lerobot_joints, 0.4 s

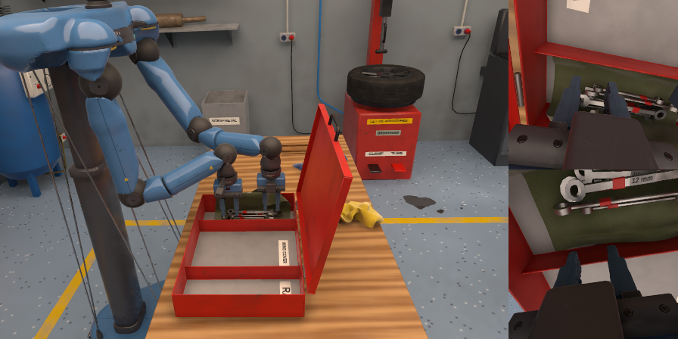R joints -16 -2 114 0 -112 -74, 399 -124 78, 0 0 -100, 100 0 0, 37. L joints -35 38 59 1 -97 -55, 546 -118 93, -1 -2 -100, -100 0 1, 32. Torso joints 764. Base. Camera 547 -1281 834, -4 89 -45, 100 3 -4
{"right_j1.pos": -16.1, "right_j2.pos": -2.0, "right_j3.pos": 114.4, "right_j4.pos": -0.1, "right_j5.pos": -112.3, "right_j6.pos": -73.9, "right_grip.pos": 39, "left_j1.pos": -35.2, "left_j2.pos": 37.9, "left_j3.pos": 59.2, "left_j4.pos": 1.3, "left_j5.pos": -96.7, "left_j6.pos": -54.7, "left_grip.pos": 34, "t1.pos": 764.1, "forward.pos": 0.0, "left.pos": 0.0, "turn_left.pos": 0.0}

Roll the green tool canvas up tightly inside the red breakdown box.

{"right_j1.pos": -16.2, "right_j2.pos": -2.2, "right_j3.pos": 114.5, "right_j4.pos": 0.0, "right_j5.pos": -112.2, "right_j6.pos": -73.7, "right_grip.pos": 34, "left_j1.pos": -35.9, "left_j2.pos": 39.0, "left_j3.pos": 54.3, "left_j4.pos": 0.2, "left_j5.pos": -93.6, "left_j6.pos": -54.0, "left_grip.pos": 34, "t1.pos": 764.1, "forward.pos": 0.0, "left.pos": -0.1, "turn_left.pos": 0.0}
